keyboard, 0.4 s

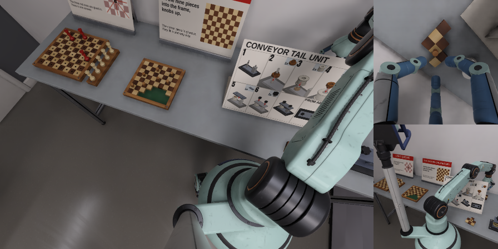R 642 599 525, 0 100 -1, -100 0 9, 37, tips 0 -26 146, 23 13 147, -23 13 146. Base. Head -5 69. Camera 695, 0 93 36, 100 0 0

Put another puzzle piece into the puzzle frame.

> d1 f22 s1 x1
